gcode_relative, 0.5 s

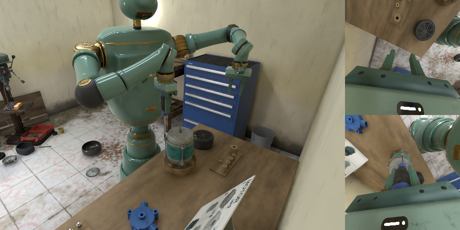R 347 -46 311, 0 0 -100, -99 11 0, 29. L 391 337 312, 0 0 -100, -86 -50 0, 40. Base. Camera 971 -456 676, -72 52 -47, 58 82 1

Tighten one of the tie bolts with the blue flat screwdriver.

T1 G91 G1 X1.8 Y-0.5 Z-2.7 A0.3 B-0.1 C-45.5 S18.9
